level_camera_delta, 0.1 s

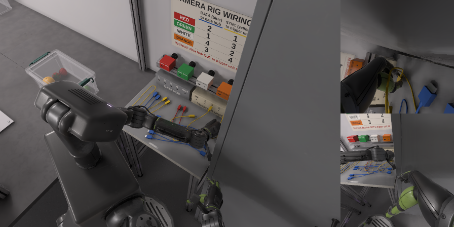R 102 950 312, -44 78 44, 71 0 70, 96, tips 15 -12 123, 21 106 124, 4 106 125, -13 107 122, -28 104 102. L 205 1063 655, -2 83 55, -91 22 -36, 3, tips 15 -34 124, 16 -60 126, 7 -43 74, -10 -40 66, -21 -39 59. Base. Camera 1085, -1 81 58, 100 1 0

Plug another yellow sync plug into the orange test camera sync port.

R499500499 L486486481500502500497t501486495i502514495m500500498r500500498l501500498 B500500500
